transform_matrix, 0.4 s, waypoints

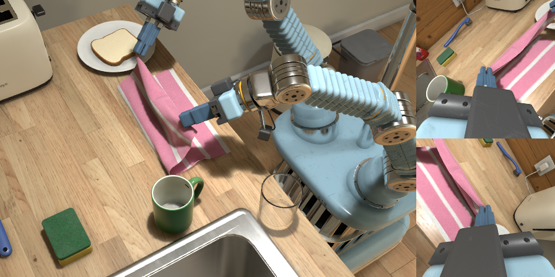R 634 -215 1030, 72 33 -61, 69 -41 60, 2. L 647 20 1031, 71 -46 -53, -69 -56 -45, 2. Camera 992 615 1813, -35 -53 -77, -85 52 3
right matrix: 0.048 0.690 0.722 0.634 0.850 -0.408 0.333 -0.215 0.525 0.598 -0.606 1.030; gripper: 0.002
left matrix: 0.095 -0.694 0.713 0.647 -0.688 -0.563 -0.457 0.020 0.719 -0.447 -0.532 1.031; gripper: 0.002

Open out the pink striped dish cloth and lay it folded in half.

right matrix: 0.149 0.879 0.453 0.589 0.735 -0.404 0.544 -0.218 0.661 0.252 -0.707 0.984; gripper: 0.001
left matrix: 0.147 -0.908 0.392 0.602 -0.679 -0.381 -0.628 0.026 0.719 -0.174 -0.673 0.983; gripper: 0.000
